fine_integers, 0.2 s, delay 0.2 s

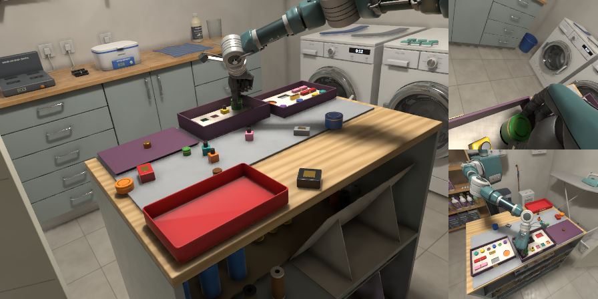R 735 -309 55, 7 1 -100, 27 -96 1, 22, tips 16 21 124, 15 71 125, 6 45 63, -10 43 56, -22 41 51. Base. Camera 159 695 449, 49 -75 -45, -86 -50 -10
73474,-30875,5475,31090,4255,1118,2195,1565,2103,12439,1549,7055,12527,613,4542,6262,-975,4290,5557,-2171,4148,5063,0,0,0

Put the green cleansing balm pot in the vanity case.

73322,-30862,5126,31152,4215,718,680,1623,3278,12228,1615,5936,12334,615,4550,6264,-991,4273,5571,-2134,4149,5067,3,6,-1
